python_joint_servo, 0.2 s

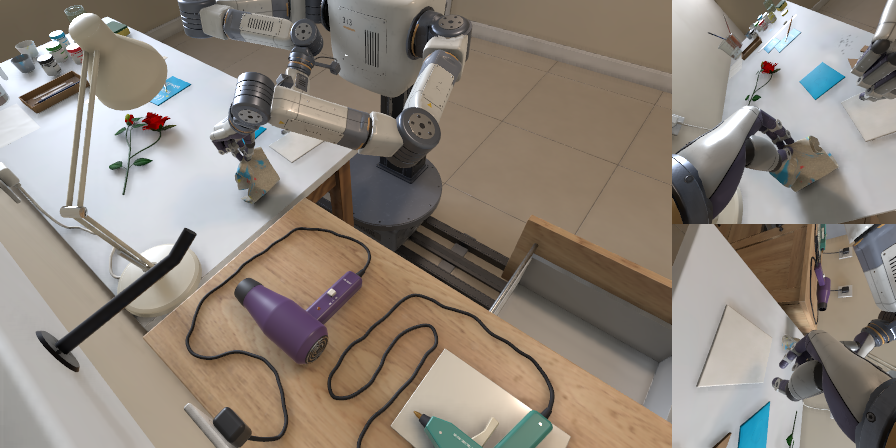R joints 99 26 -92 138 -135 90 -138, 434 -24 808, 55 -34 -77, 53 85 0, 8, tips 15 31 125, 15 63 126, 7 43 75, -10 40 66, -22 39 60. L joints 82 21 -57 74 96 -86 -35, 597 26 850, 0 -1 -100, -7 100 -1, 0, tips 16 -42 123, 24 -55 125, 6 -54 124, -10 -43 56, -22 -42 51. Torso joints 441. Base. Camera 955 670 1445, -43 -45 -78, -65 76 -8
right.servo_j([1.734, 0.459, -1.607, 2.410, -2.357, 1.569, -2.415])
right.gripper.move(0.008)
right.move_thumb(0.015, 0.031, 0.125)
right.move_index(0.015, 0.063, 0.126)
right.move_middle(0.007, 0.043, 0.075)
right.move_ring(-0.010, 0.040, 0.066)
right.move_little(-0.022, 0.039, 0.060)
left.servo_j([1.434, 0.366, -0.998, 1.286, 1.676, -1.496, -0.606])
left.gripper.move(0.000)
left.move_thumb(0.016, -0.042, 0.123)
left.move_index(0.024, -0.055, 0.125)
left.move_middle(0.006, -0.054, 0.124)
left.move_ring(-0.010, -0.043, 0.056)
left.move_little(-0.022, -0.042, 0.051)
torso.move(0.441)
base.move(0.000, 0.000, 0.000)

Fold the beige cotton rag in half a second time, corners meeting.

right.move_little(-0.021, 0.039, 0.060)
left.servo_j([1.432, 0.366, -0.998, 1.288, 1.675, -1.494, -0.606])
left.move_thumb(0.017, -0.050, 0.120)
left.move_index(0.023, -0.050, 0.123)
left.move_middle(0.006, -0.050, 0.122)
left.move_ring(-0.010, -0.042, 0.057)
left.move_little(-0.021, -0.041, 0.052)
